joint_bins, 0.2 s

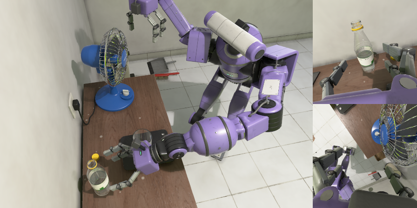R joints 60 138 12 92 139 -116 27, 418 -341 1161, 0 0 -100, 0 -100 0, 128. L joints 138 42 -98 60 -70 14 -1, 914 -150 926, 64 -66 -40, -72 -70 0, 110. Torso joints 207. Camera 1118 171 1662, -56 -37 -74, -54 84 0

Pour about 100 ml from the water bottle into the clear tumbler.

129 128 128 128 128 128 129 255 116 110 149 97 137 140 100 218 128
